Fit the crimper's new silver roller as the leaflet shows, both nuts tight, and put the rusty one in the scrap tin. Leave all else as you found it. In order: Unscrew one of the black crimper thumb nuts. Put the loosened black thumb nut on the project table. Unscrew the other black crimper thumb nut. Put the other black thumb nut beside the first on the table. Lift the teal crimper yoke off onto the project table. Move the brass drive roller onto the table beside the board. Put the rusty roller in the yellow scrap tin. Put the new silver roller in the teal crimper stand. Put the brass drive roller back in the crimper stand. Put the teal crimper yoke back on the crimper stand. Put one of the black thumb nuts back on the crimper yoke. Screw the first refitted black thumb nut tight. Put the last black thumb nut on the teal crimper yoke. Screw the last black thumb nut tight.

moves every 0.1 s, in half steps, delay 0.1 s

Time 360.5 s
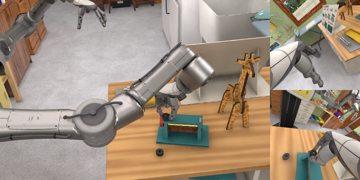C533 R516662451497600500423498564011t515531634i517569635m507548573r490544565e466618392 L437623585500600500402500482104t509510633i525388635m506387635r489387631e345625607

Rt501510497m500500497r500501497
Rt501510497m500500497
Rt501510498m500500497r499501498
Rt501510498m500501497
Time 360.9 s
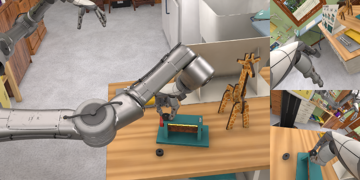C533 R516662451497600500423498564011t515531634i517569635m507548569r489545562e466618392 L437623585500600500402500482104t509510633i525388635m506387635r489387631e345625607

Rt501510498r500501499
Rt501510497r500501499
Rt501510497r500501499
Rt501510497
Rt500507498i500492498
Rt500502500i500497500
Rt500499500i500501500
hold
Ri501501500
Rt500499500
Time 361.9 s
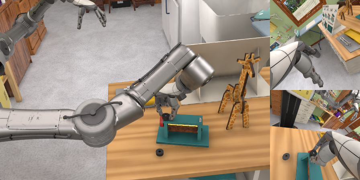C533 R516662451497600500423498564015t515529634i517572635m507549567r489546560e466618392 L437623585500600500402500482104t509510633i525388635m506387635r489387631e345625607

Rt499497500i500503500
hold
Ri500503500m500499503r500499503
Rt500498500i500502500m500498507r500498506
Rm500498508r500497507
Ri499502500m500499508r500498507
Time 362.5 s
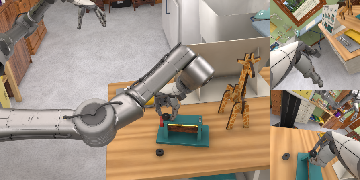C533 R516662451497600500423498564019t515526634i517575635m507547572r489545564e466618392 L437623585500600500402500482104t509510633i525388635m506387635r489387631e345625607

Rm500500506
Rm500500502r500500503
Rm500501502
Rr500500501
R497498497500504500500
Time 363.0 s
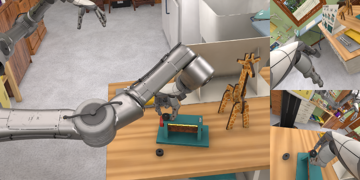C533 R516662451497600500423498564020t514525634i516577635m507547579r489543571e466618392 L437623585500600500402500482104t509510633i525388635m506387635r489387631e345625607

R497498497500526500500
R497500497500548500500
R497500494500558500500
R499498496500562500500
